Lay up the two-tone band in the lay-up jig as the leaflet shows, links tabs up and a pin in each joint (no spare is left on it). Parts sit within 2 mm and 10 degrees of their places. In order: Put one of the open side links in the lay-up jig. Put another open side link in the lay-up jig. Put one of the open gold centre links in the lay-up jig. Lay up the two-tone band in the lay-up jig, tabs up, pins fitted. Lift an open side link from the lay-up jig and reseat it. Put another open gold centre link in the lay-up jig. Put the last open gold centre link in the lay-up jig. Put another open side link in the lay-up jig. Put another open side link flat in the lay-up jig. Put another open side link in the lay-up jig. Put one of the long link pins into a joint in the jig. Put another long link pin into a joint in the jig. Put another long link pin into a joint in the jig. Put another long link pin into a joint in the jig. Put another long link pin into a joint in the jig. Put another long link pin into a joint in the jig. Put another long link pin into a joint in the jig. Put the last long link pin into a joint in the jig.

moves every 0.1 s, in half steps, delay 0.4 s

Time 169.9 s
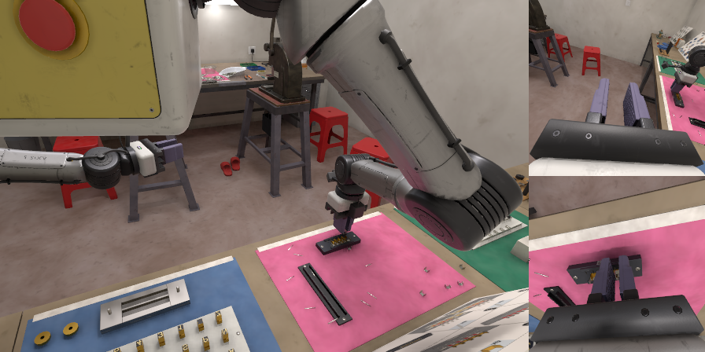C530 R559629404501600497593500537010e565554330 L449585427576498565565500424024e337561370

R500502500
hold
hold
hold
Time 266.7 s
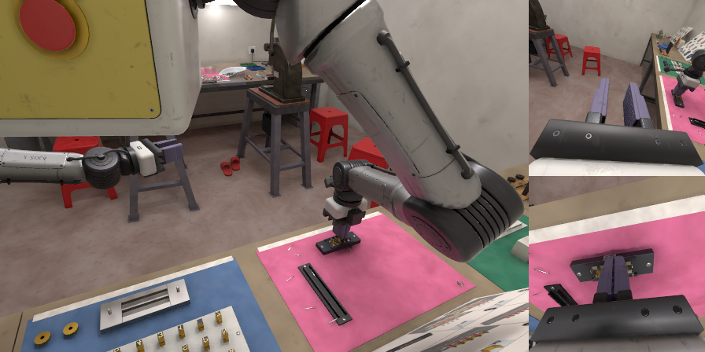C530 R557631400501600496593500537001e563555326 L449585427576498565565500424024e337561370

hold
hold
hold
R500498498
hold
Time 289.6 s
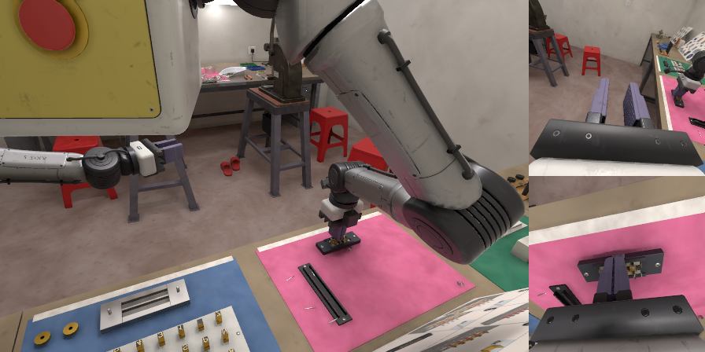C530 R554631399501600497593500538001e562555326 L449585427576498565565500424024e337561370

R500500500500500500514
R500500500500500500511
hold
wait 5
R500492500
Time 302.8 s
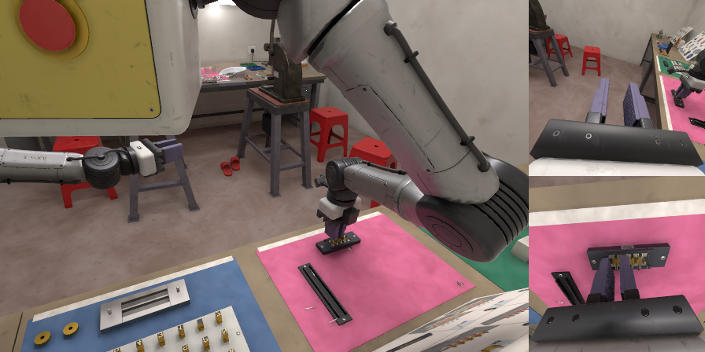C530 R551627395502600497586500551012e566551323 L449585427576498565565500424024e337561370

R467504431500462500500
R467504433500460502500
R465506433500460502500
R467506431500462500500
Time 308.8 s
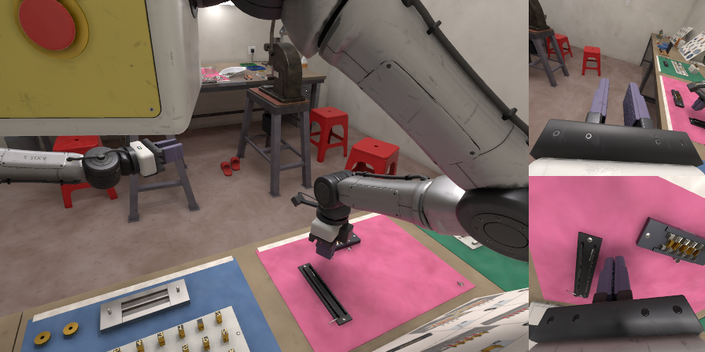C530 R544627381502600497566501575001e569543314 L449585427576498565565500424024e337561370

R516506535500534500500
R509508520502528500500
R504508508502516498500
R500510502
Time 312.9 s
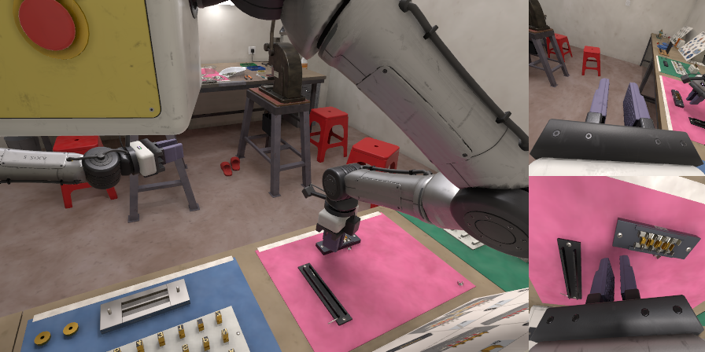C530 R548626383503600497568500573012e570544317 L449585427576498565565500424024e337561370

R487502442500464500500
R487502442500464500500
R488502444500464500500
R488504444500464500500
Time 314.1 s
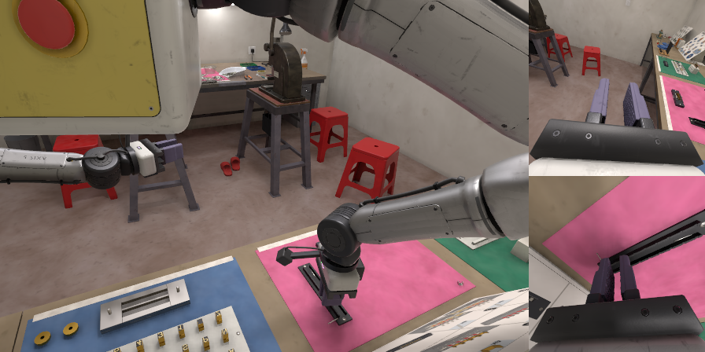C530 R539628349504600500494500600012e577525307 L449586427576498565565500424024e337561370

R502512500500486500500
R502510500
R500508500
R498506500
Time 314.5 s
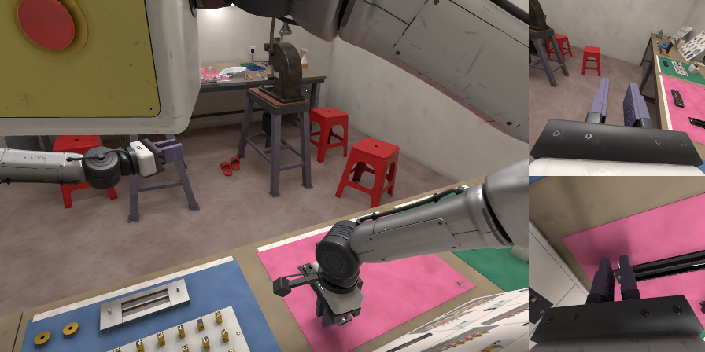C530 R536631343504600501470500595012e577525307 L448585427576498565565500424024e337561370

hold
hold
hold
R502504500
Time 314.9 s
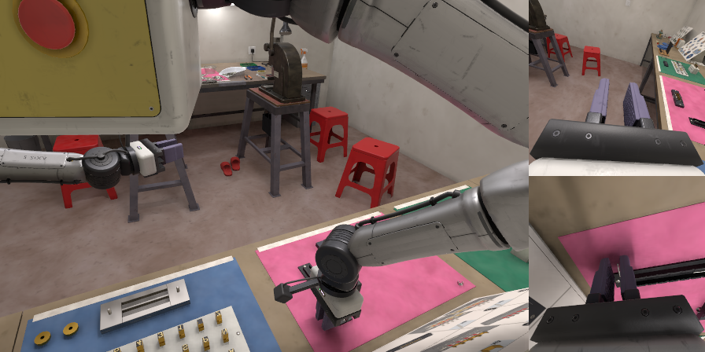C530 R537633343504600501466500594012e577526308 L449585427576498565565500424024e337561370

R504508500
R502510500
R500508500
R500506500
hold
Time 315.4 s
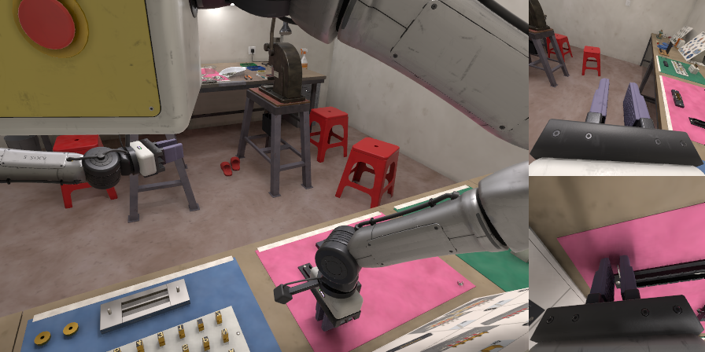C530 R537634343504600501466500594012e577527308 L449585427576498565565500424024e337561370

R500502500
hold
hold
R500500500500500500497
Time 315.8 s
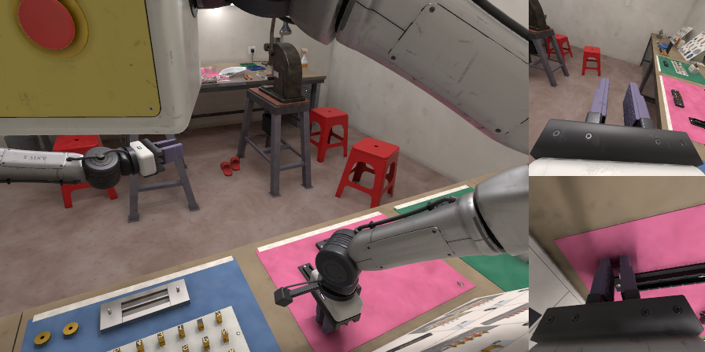C530 R537636343504600501466500594012e577528309 L448585427576498565565500424024e337561370

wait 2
R500500500500500500497
hold
R500500500500500500497
hold
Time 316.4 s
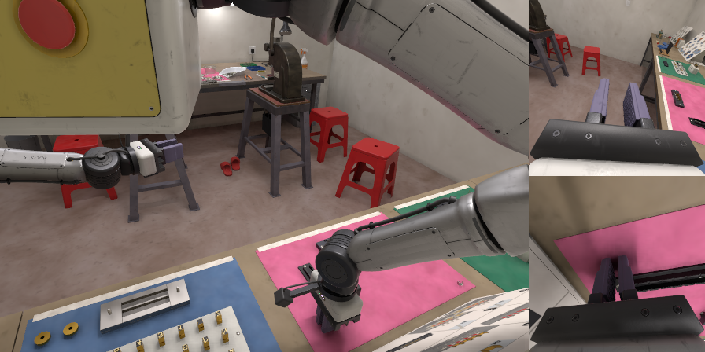C530 R537636343504600501466500594008e576528308 L449585427576498565565500424024e337561370

hold
R498486500
R496474500500502500500
R498474500500510500500
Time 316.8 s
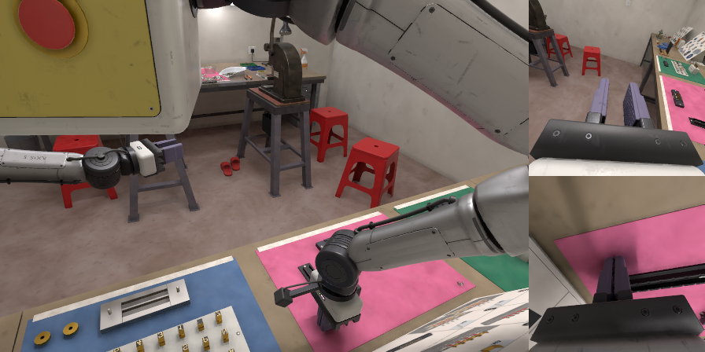C530 R537636343504600501466500594001e576528308 L449585427576498565565500424024e337561370

R500480504500520500500
R505480518498528502500e502490492
R507478534498532506500
R510482548498536506500
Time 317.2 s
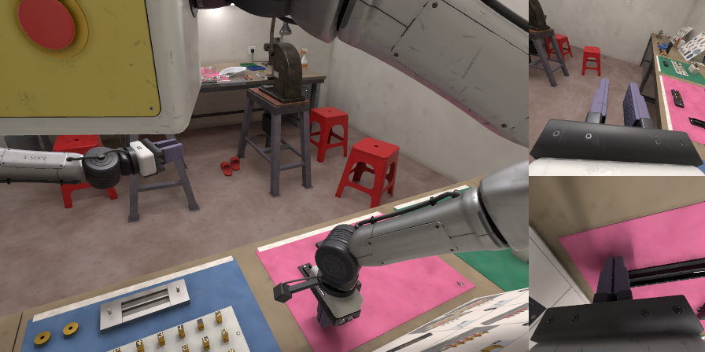C530 R536632343504600501468500595001e577526308 L449585427576498565565500424024e337561370

R510490554500536506500
R510494556500536508500
R512494556500536508500
R513494558500536506500
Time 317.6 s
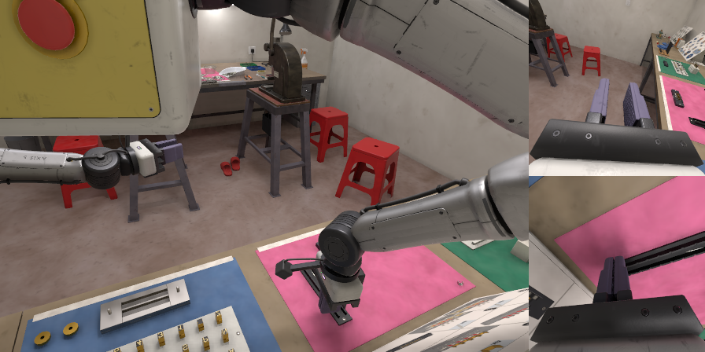C530 R538628347501600500489501599001e578524308 L449585427576498565565500424024e337561370

R510496556500536506500
R510498556502536506500
R513500558502536506500e488524501
R512500556502536506500
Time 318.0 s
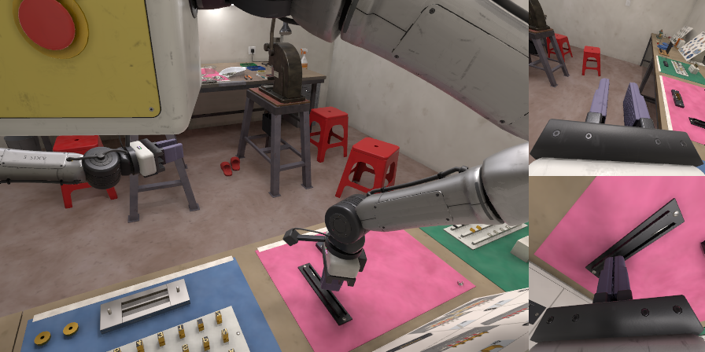C530 R541627358496600500516501599001e579525311 L449585427576498565565500424024e337561370

R510500556502536506500
R511500558504536506500
R512500556504536506500
R514500555504536506500
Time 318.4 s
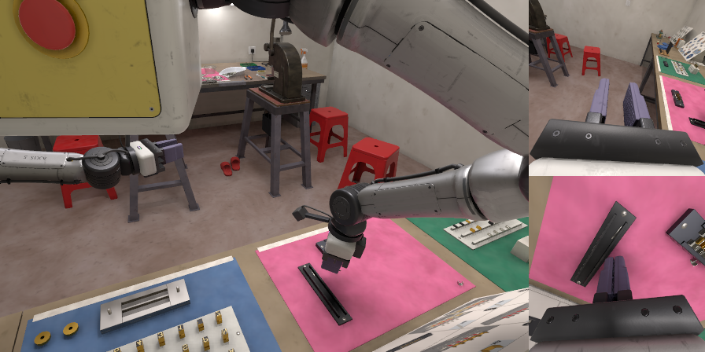C530 R544626370492600503542501591001e578529313 L449585427576498565565500424024e337561370

R514500555504536504500
R513500558506536504500
R512502556506536504500
R512504552506536504500
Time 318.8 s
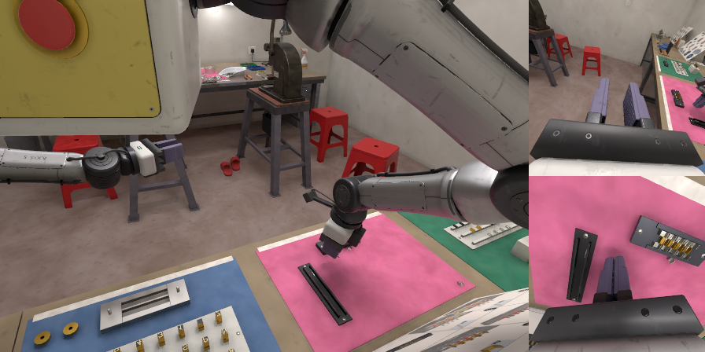C530 R546627381488599508564501576001e575535314 L449585427576498565565500424024e337561370

R512506546504536504500
R507506532504530502500
R505506516502524500500
R500508504500514500500
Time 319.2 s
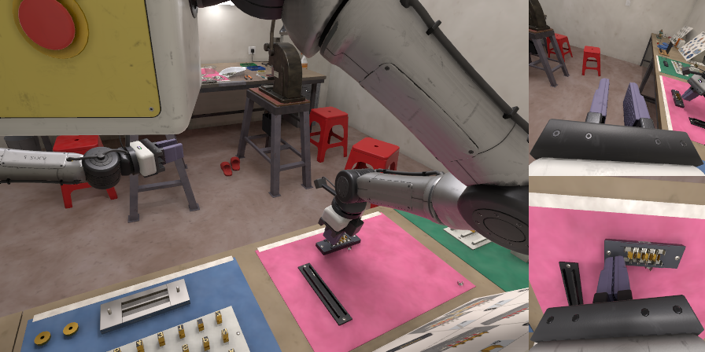C530 R549627392489598515582501557001e571542316 L449585427576498565565500424024e337561370

R500508502
R502508502
hold
hold
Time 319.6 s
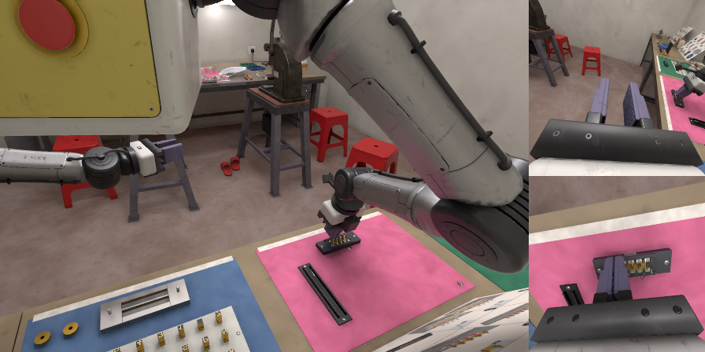C530 R550629397491598519592502538001e565548316 L449585427576498565565500424024e337561370

hold
R498502498
R498504498
R498506498
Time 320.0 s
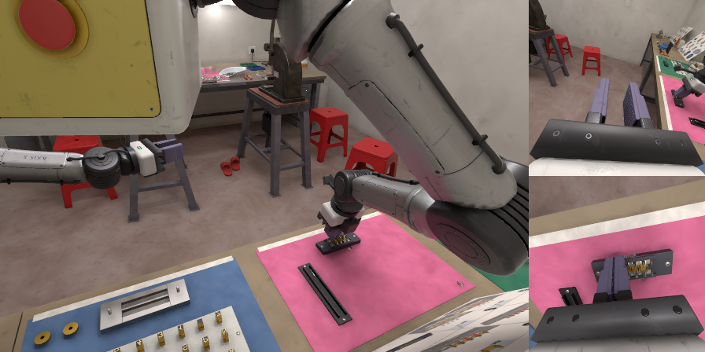C530 R550630397491598519593502538001e564550317 L449585427576498565565500424024e337561370

R498504500
hold
hold
hold
hold
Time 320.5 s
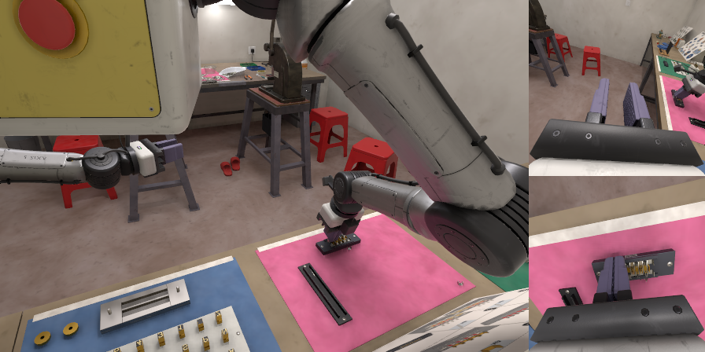C530 R550631397491598519593501538001e564550316 L449585427576498565565500424024e337561370

hold
hold
hold
R500502500
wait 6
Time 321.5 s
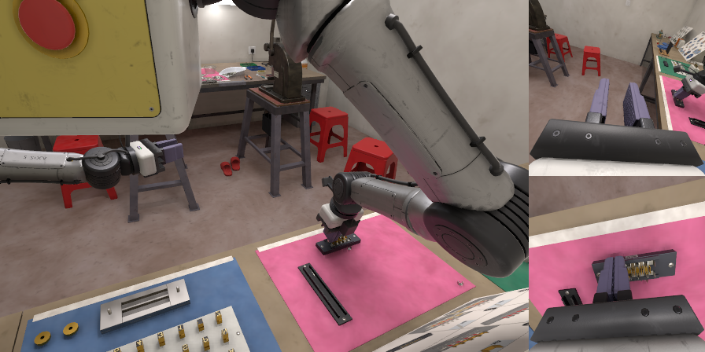C530 R550631397491598519593501538001e564550317 L449585427576498565565500424024e337561370

R502500500
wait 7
R500498502
hold
hold
hold
hold
hold
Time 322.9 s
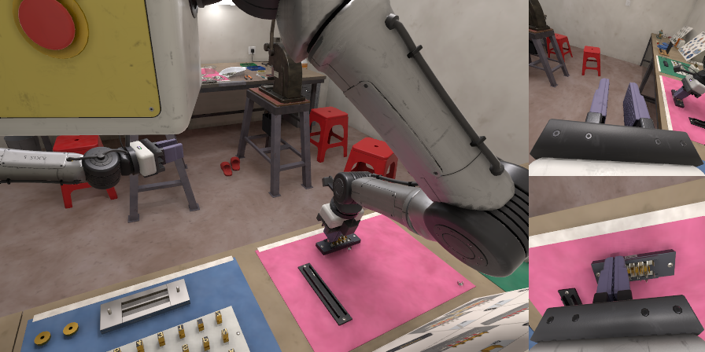C530 R550631397491598519593501538001e564550317 L449585427576498565565500424024e337561370

hold
R500502500
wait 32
R500498498
hold
hold
R498500500
hold
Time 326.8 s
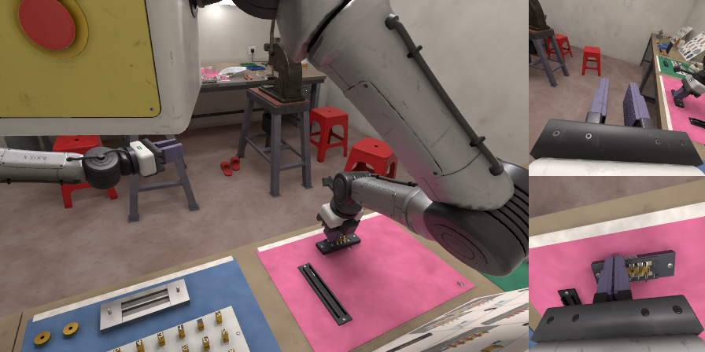C530 R550631397491598519593501538001e564550317 L449585427576498565565500424024e337561370

hold
hold
R500500500500500500514
R500500500500500500511
hold
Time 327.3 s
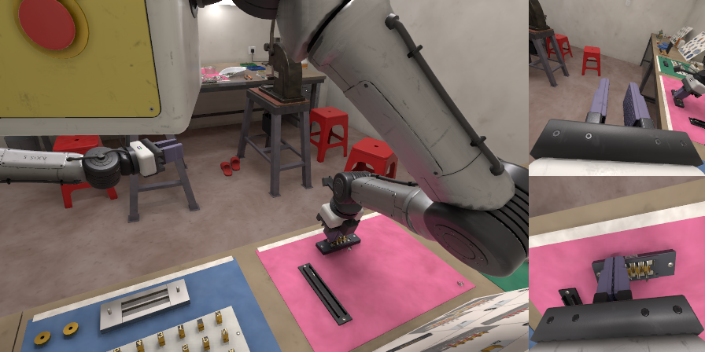C530 R550631397491598519593501538001e564550316 L449585427576498565565500424024e337561370

hold
hold
hold
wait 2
R502494500496500496503
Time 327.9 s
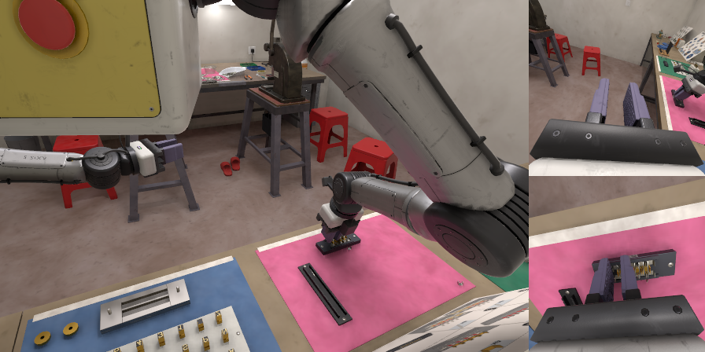C530 R550631397491598519593501538013e564550316 L449585427576498565565500424024e337561370

R502486500490500494513e502502508
R506482508484500493500
R511486518480500491523
R515488529480500491500
R515490533482500493522
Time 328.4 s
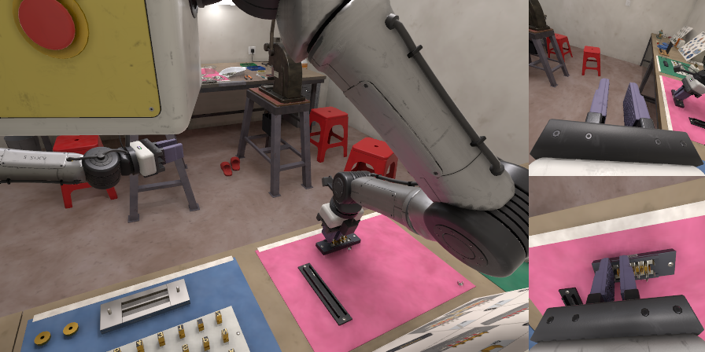C530 R550630397492598518593501538012e564550317 L449585427576498565565500424024e337561370

R513494527486500495500
R511498520490500496500
R506500510494500496500
R502498504498500498500
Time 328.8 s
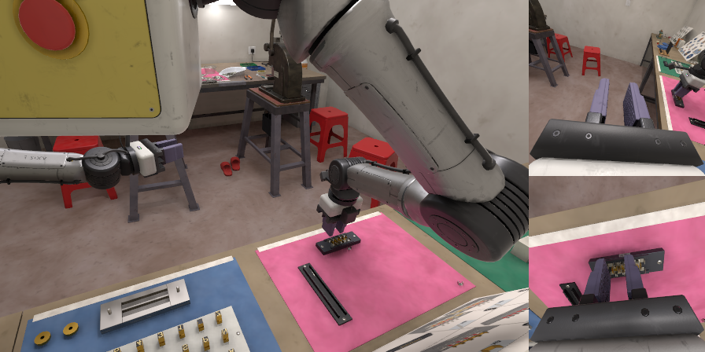C530 R552627400498600505593500537028e566551324 L449585427576498565565500424024e337561370

hold
R500500500
R500498500500500500540 L500500500500500500540
R492488502500500500540 L500500500500500500540
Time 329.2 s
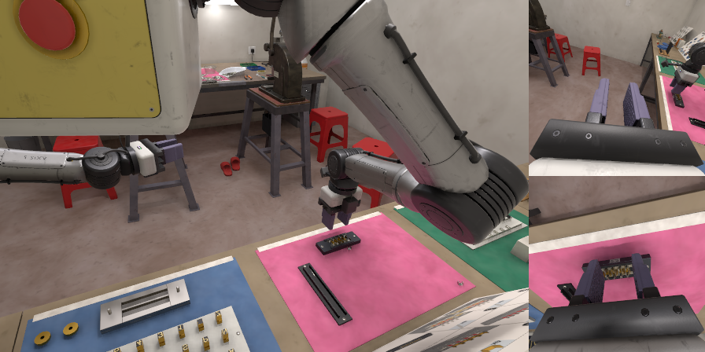C530 R554626405501600496593500537041e567552332 L449585427576498565565500424024e337561370

R484472505500500500540 L500500500500500500540
R476456507500500500540 L500500500500500500540
R472446507500500500540 L500500500500500500540
R466436509500500500533 L500500500500500500540
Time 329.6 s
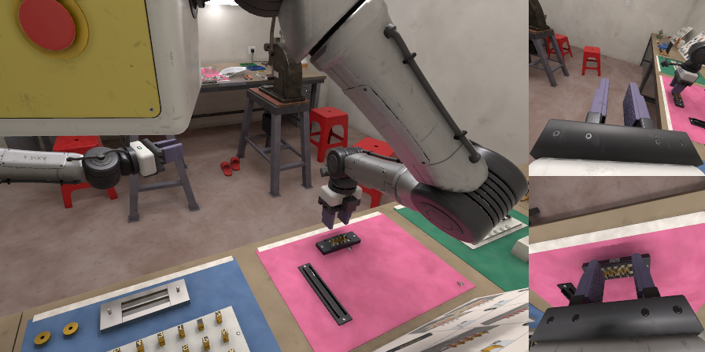C530 R554625405501600496593500537041e567552332 L449585427576498565565500424024e337561370

R462432510 L500500500500500500540
R460428510 L500500500500500500533
R460428510
R462434510 L500500500
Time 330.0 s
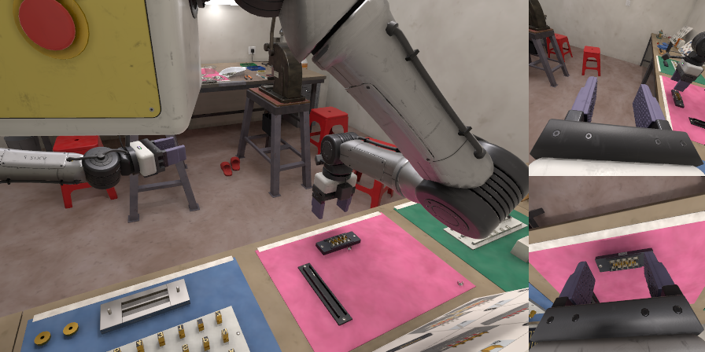C530 R549615407501600496593500537074e569551332 L449585427576498565565500424057e337561370

R466442507e499506520
R474454505
R482466505
R490482504
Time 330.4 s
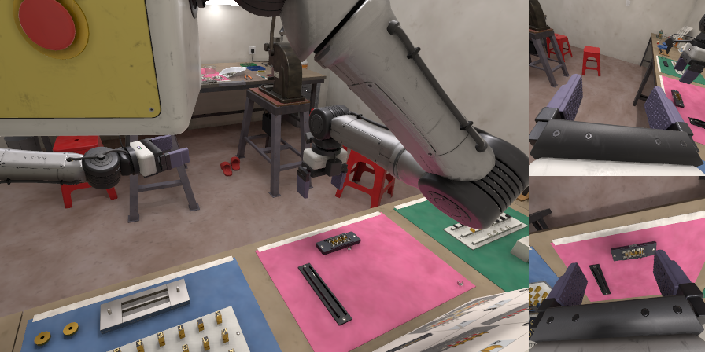C530 R540600409501600497593500537094e571549335 L449585427576498565565500424093e337561370

hold
hold
hold
hold
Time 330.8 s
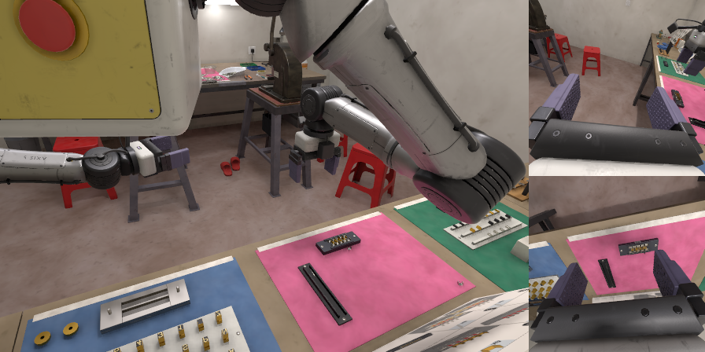C530 R535591410501600497593500537094e571550339 L449585427576498565565500424094e337561370

hold
hold
hold
hold
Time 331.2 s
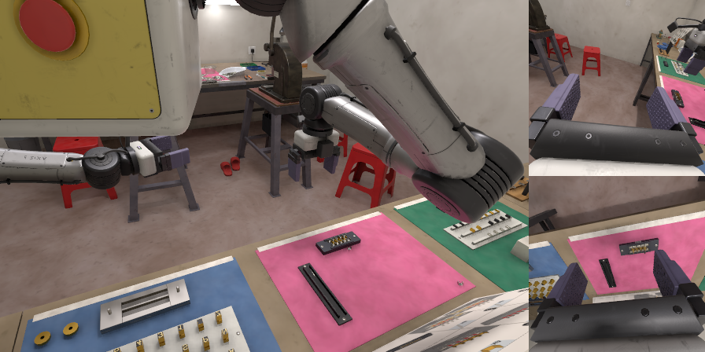C530 R535591410501600496593500537094e571550339 L449585427576498565565500424094e337561370

hold
hold
hold
hold
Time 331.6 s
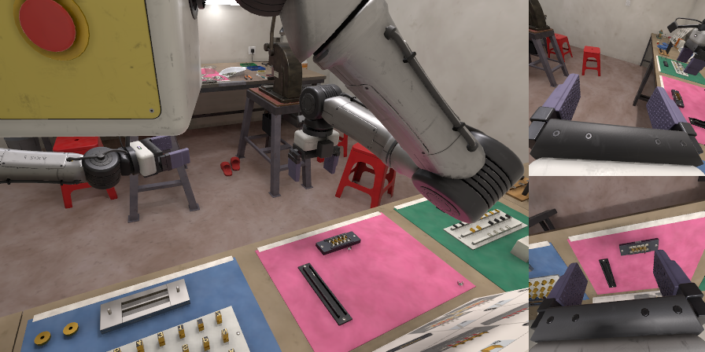C530 R535591410501600496593500537094e571550339 L449585427576498565565500424094e337561370

done
